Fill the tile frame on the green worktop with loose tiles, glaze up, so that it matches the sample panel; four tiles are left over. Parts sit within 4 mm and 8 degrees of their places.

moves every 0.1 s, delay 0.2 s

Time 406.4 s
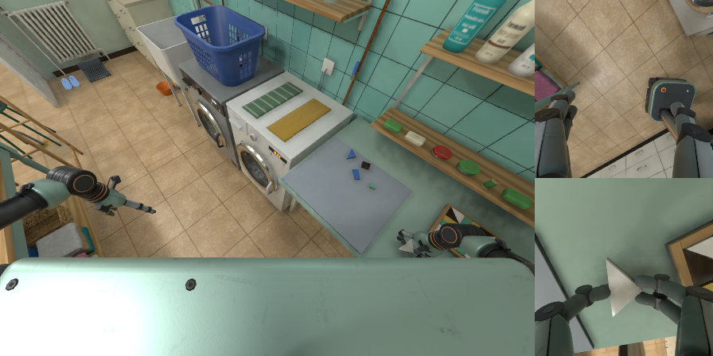C560 R643693284499600498550499413028t500475630i512521631m488521631e630580227 L372661312496600500600504499126t500575645i512426647m488426647e360566242

R530500472500505500500
R530500472500505500500
R529500473500506500500
R530499472500506500500
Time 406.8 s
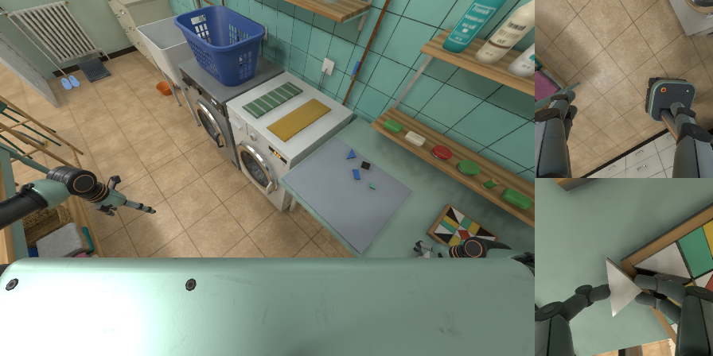C560 R656693273499600499543499410028t500475630i512521631m488521631e633572229 L372661312496600500600504499126t500575645i512426647m488426647e360566242

R530499472500505500500
R530499473500505499500
R529500472500506499500
R528500473500506500500
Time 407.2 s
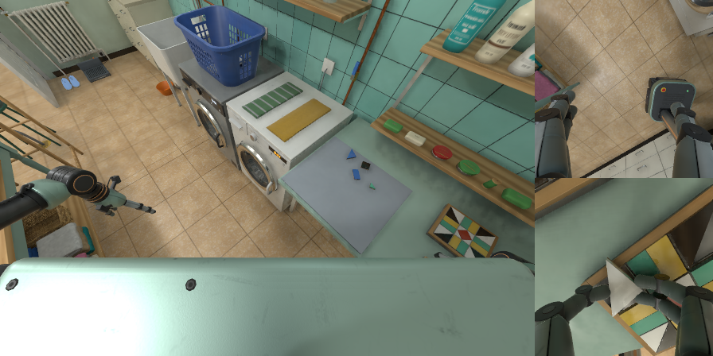C560 R668693262498600499536499407028t500475630i512521631m488521631e634570228 L372661312496600500600504499126t500575645i512426647m488426647e360566242

R528500473500505500500
R528499474500505500500
R526499475500505499500
R524500476500505499500
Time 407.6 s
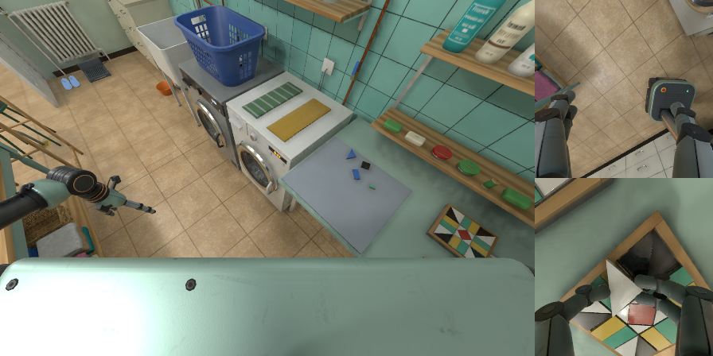C560 R680693251498600499528500404028t500475630i512521631m488521631e632575225 L372661312496600500600504499126t500575645i512426647m488426647e360566242

R518500482
R511500488500502500500
R505499493499502500500
R501499498499503500500
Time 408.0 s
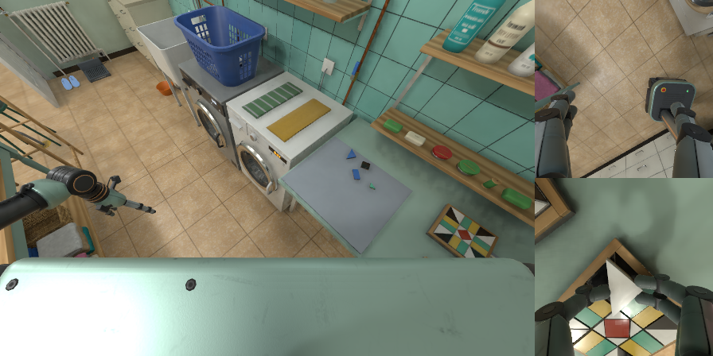C560 R689693243499600499523500403028t500475630i512521631m488521631e629582226 L372661312496600500600504499126t500575645i512426647m488426647e360566242

hold
hold
hold
hold
